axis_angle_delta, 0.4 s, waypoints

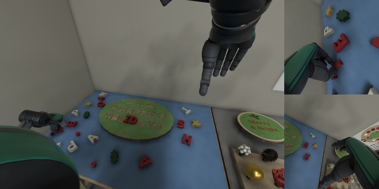R 425 67 381, 0 0 -100, 100 0 0, 96, tips 15 -12 123, 21 106 124, 4 106 125, -13 107 122, -28 104 102. L 222 702 21, -18 29 -94, -84 -54 0, 1, tips 15 -34 125, 16 -57 126, 6 -44 75, -10 -41 66, -22 -39 60. Base. Head 33 29. Camera 112 50 521, 69 48 -55, 55 -84 -4

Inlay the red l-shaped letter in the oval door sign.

right position: 0.0 0.0 0.0
left position: 0.1 -0.1 1.6; rotation: -0.16 0.11 0.98 0.3; gripper: 0.0; thumb: 0.1 -1.3 -0.5; index: 0.2 1.2 -0.6; middle: 0.0 0.0 -0.5; ring: 0.0 0.0 -0.5; little: 0.1 -0.1 -0.4
base: 0.0 0.0 0.0
